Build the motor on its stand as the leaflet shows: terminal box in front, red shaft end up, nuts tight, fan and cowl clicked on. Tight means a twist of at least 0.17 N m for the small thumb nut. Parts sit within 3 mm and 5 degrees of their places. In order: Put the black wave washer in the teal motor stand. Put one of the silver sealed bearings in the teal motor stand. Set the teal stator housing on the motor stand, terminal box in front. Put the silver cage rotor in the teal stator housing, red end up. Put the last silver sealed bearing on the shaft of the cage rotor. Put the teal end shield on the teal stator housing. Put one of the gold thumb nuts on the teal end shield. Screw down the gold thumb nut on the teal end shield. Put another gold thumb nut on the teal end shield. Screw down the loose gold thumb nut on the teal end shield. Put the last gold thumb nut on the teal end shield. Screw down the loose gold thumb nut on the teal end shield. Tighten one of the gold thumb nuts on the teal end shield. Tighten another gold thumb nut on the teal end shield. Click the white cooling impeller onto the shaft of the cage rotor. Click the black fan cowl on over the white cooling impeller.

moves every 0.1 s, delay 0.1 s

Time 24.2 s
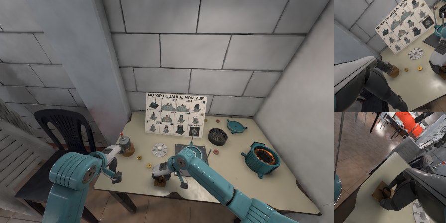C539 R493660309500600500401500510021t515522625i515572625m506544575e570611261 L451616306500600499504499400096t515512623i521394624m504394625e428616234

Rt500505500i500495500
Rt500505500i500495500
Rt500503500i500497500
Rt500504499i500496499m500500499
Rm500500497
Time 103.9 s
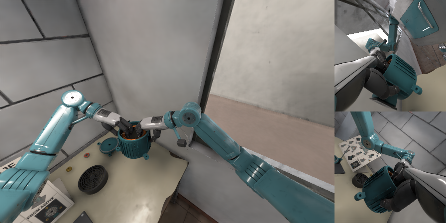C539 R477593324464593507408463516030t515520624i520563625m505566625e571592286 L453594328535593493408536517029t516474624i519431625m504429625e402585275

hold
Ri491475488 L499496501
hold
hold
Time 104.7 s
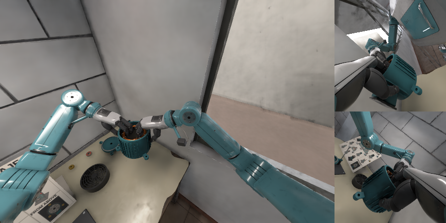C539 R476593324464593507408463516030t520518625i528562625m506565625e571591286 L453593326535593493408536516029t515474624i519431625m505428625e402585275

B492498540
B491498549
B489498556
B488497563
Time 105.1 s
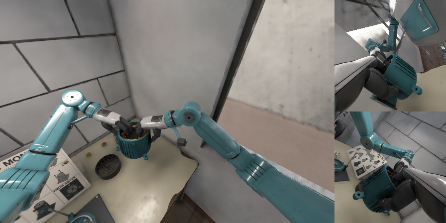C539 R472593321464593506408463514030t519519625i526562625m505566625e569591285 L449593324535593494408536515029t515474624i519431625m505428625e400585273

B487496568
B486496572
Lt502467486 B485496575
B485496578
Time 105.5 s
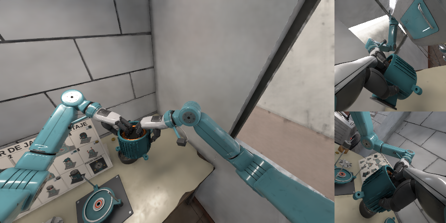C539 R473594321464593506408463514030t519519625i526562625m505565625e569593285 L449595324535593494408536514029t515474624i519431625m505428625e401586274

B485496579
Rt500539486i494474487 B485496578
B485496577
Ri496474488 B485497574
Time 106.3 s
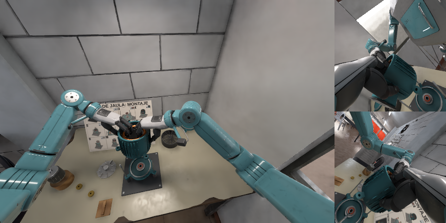C539 R473593325464593506408463515030t518519624i526562626m506565625e569591288 L449594328535593494408536515029t515474624i519431625m504428625e400585277

B491498545
Ri497474488 B493499536
Ri500475489 B495499527
B496499518
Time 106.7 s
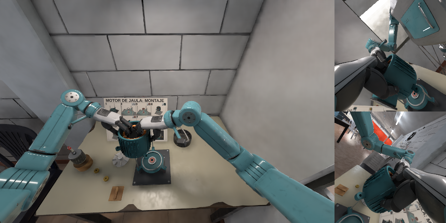C539 R476593323464593506408463515029t514520624i518563625m505565625e571592287 L452594327535593494408536515029t515474624i518431625m504428625e403585275

Rt507538487i503476490 B498499509
hold
hold
Rt503538486i497474488
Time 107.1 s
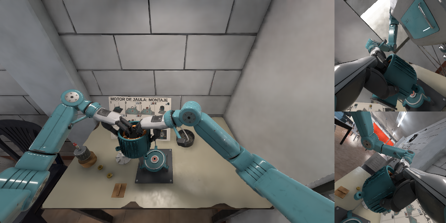C539 R477593324464593507408463516030t517519624i524563626m505565625e571592287 L454594328535593493408536516029t515474624i519431625m504428625e402585275

hold
Lt501467487i502525491m499512495
hold
hold
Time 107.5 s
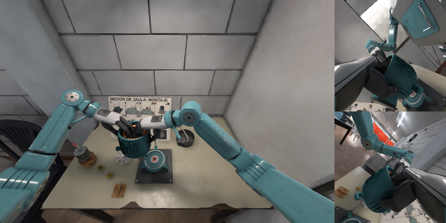C539 R477593324464593507408463516030t516520624i521563626m505565625e571592287 L453594328535593493408536516029t515474624i520431625m504429625e403585275

hold
R505496498500499500500 L504496497500499500500t501466487i500524492m499511496
R511496498500497500500 L510496495500497500500
R521497498500495501500 L519496492500495499500
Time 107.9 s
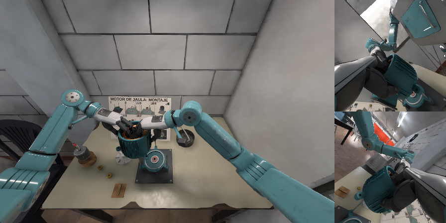C539 R478593323464593506408464514030t516520624i521563626m505565625e571591287 L455594327535594494407535514030t515475624i521431625m504429625e403585275

R530497498500493501500 L527496489500493499500
R539497497500491501500 L536496486500491499500
R545496497501489501500 L543497484501490499500
R548496496500488501500 L546497483501489499500
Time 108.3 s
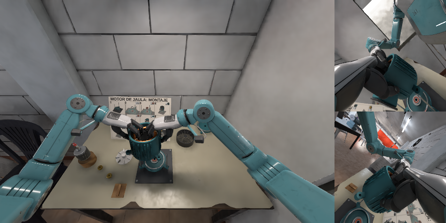C539 R491593322464593502407464504030t516520624i521563626m505565625e580591286 L467594323535594498406535503030t515475624i522432625m503429625e404590272

R548496497500488501500 L547497482500488499500
R547496497500487501500 L547497481500488498500
R547496497500487501500 L547497481501488498500
R548496497500488501500 L547497482501488498500e526516495
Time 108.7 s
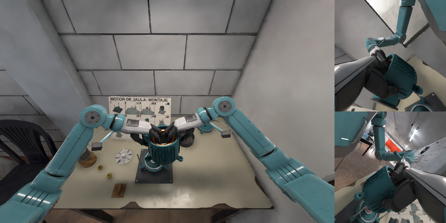C539 R510593321464593495408464487030t516520624i521563626m505565625e591588283 L487594317534594505407535487030t515475624i522432625m503429625e410596269

R548496496500488501500 L548498482501489499500
R547498497500487501500 L548501482500488499500
R544503498499487501500 L547506482501488499500
R540513498499489501500 L542515484501489499500e523513490
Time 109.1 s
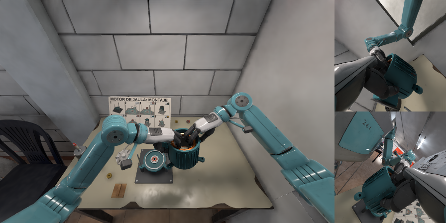C539 R529594319466593489412464470030t516520624i521563626m505566625e599585280 L507595311533594511411534470029t515475624i522431626m503429625e422602268

R536522497500491501500 L536524485501491499500e511509490
R528531498500493501500 L527533488501494499500e501508487
R521537499499495501500 L519539490501496499500e500511481
R516541499499497501500 L514543492500497499500
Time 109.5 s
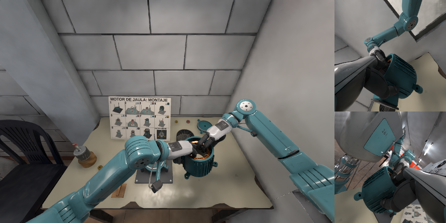C539 R542607318467593485416464459030t516520624i521564626m505566626e603585276 L521608307531594516416535459029t515474624i522431626m503429625e429606264

R515541499500497501500 L513544492500498499500
R514541500500497501500t503536488m500486494 L512544492501498499500
R513541500499497501500 L511543492501497499500
R512538500500497501500 L510540492501497499500
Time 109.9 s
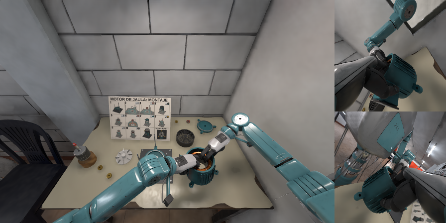C539 R547626317468593483418464455030t516521624i521564626m505566626e602589273 L526627305531594517418535455029t515474624i522431626m503428625e431611255

R511533499500497501500 L509535492501498499500
R508527499 L506529493
R506520500500499500500 L503522495501500500500
R504512501 L501513496
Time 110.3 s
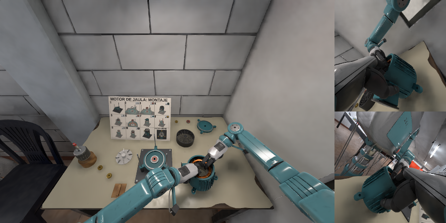C539 R550641316469593482420464453030t515521624i521564626m505566626e598592274 L530642304530594518420535452029t515474624i522430626m503428625e434614248

R503505501 L500506496
R503500501499500501500 L499501496
Lt503467487
L499498497
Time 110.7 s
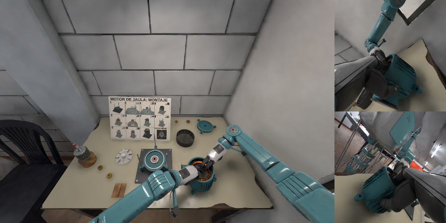C539 R551644316469593481420464452030t515521624i521564626m505567626e596593274 L530645304530594518420535452029t515474624i522430626m503428625e435614247

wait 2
R502497501 L499499497
R502499501 L499501496
R503501501 L499502496
R503501501 L499503497
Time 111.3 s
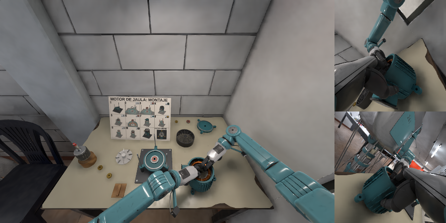C539 R551645316469593482420464452030t514521624i521564626m506567626e596593274 L530646304529594519420535452029t515474624i522430626m503428625e435614246

R502501501 L499503497
R502502501t506536488m499485493 L498503497
R502502501 L498504496
R502503501 L498505496
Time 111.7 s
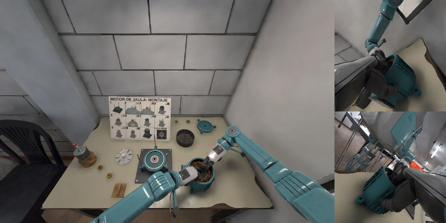C539 R551647317469593482420464452030t514521624i521564626m505567625e595593275 L530647304530594519420535452029t514473624i523430626m503427625e435614246

R502503501 L498506496t505468487i498526490m501513495
R500497500500500500500 L499496500500500500500
R501496501
R501497501
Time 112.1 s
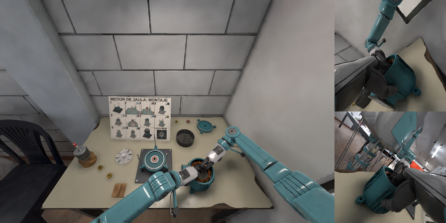C539 R551647317469593482420464451030t513521624i521564626m505567625e595593275 L530648304528594519419534452029t515473623i523429626m504427625e435614246

Rt508536488
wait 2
R502500500498501501500 L500498498
R502504499t506528493i499479492m500489496 L500503498t504476492i498521493m500510497
Rt502510499i500493498m500496499 L500503498t501492498i499507498m500504499
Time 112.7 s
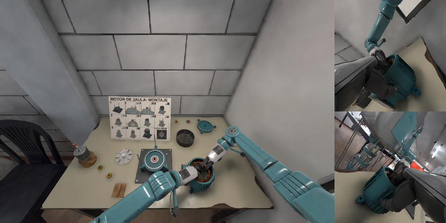C539 R551647317469593482420464451030t514521624i521564626m505567625e595593275 L530648304528594519419534452029t515473623i523429626m504427625e435614246

Rt500499500i500501500m500501500 Lt500501500i500499500m500499500
Ri501501500 Li501499500m500499500
Rt500499500i500501500m500502500 Lt501502500i501499500m500499500
Rt500498500i500501500m500502500 Lt501502500i501499500m500498500
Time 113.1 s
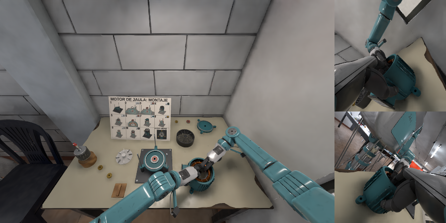C539 R551648317468593482420463452034t513519624i521566626m505569626e595593275 L530648304529594519420535452033t514475624i522427626m504425625e435614247

Rt501495499i500506499m500505499 Lt501507500i500495499m500495500
Rt502493500i500513499m500508500 Lt500508500i499495499m500493500
Rt501497500i500510499m500506500 Lm500496500
Rt501502501i500505500 L500500500t500503501i499500500m500500501
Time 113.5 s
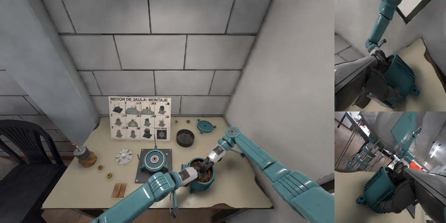C539 R551648317468593481420463452044t514514624i521573626m505574625e594593275 L530648304530594519420535452044t515480624i522423625m504420625e435614246

Lm500503500
Rt500503500i500499500 Lm500504500
Rm499500500 Li500501500
Lm500502500
R500499500 L500499500
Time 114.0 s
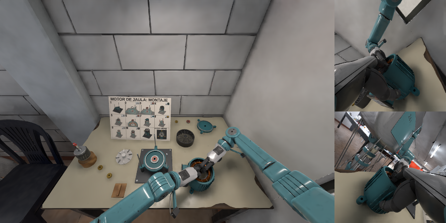C539 R551648317468593481420463452045t515517624i521577625m504577625e594593275 L530649304530594519420535452046t515483624i521423625m504422625e435614246

R500493500 L500494500
R500485500 L500486501
R500471501 L500473501
R498460502 L500462501
